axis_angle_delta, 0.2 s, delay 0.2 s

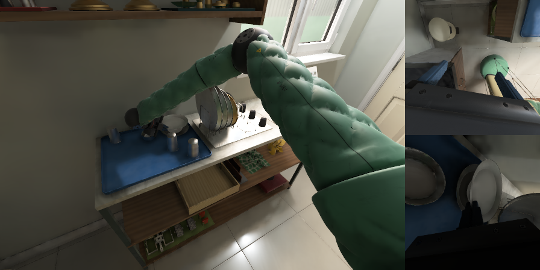R 877 33 62, 53 -51 -68, 49 -47 73, 3. L 444 529 309, 0 0 -100, 0 -100 0, 110. Base. Camera 146 -11 570, 77 -17 -62, -21 -98 1

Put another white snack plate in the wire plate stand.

right position: -0.1 -0.1 3.6; gripper: 0.0
left position: -0.1 0.0 0.1; rotation: 0.91 -0.39 -0.10 0.1
